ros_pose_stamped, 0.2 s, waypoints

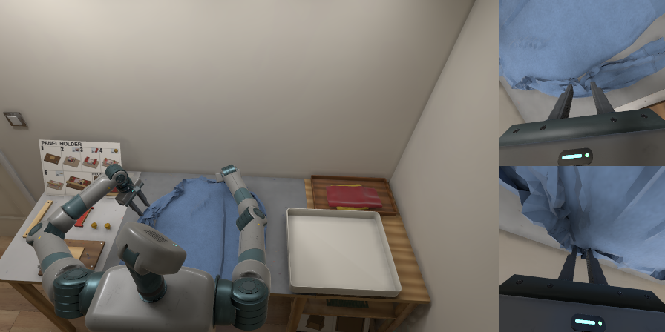R 933 -77 27, 59 13 -80, -29 95 -6, 24. L 622 281 127, 7 -21 -98, -93 33 -14, 44. Base. Camera -292 -248 1349, 71 3 -70, 5 -100 2
right_pose: {position: {x: 0.9329, y: -0.0770, z: 0.0274}, orientation: {x: -0.150, y: 0.936, z: 0.020, w: 0.317}}
right_gripper: {position: 0.0239}
left_pose: {position: {x: 0.6216, y: 0.2811, z: 0.1265}, orientation: {x: 0.569, y: -0.815, z: 0.107, w: 0.031}}
left_gripper: {position: 0.0439}
base: {forward: 0.0000, left: 0.0000, turn_left: 0.000}

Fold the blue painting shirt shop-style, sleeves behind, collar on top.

right_pose: {position: {x: 0.9331, y: -0.0770, z: 0.0270}, orientation: {x: -0.147, y: 0.938, z: 0.020, w: 0.314}}
left_pose: {position: {x: 0.6216, y: 0.2810, z: 0.1265}, orientation: {x: 0.570, y: -0.814, z: 0.108, w: 0.031}}
base: {forward: -0.0001, left: 0.0000, turn_left: 0.000}
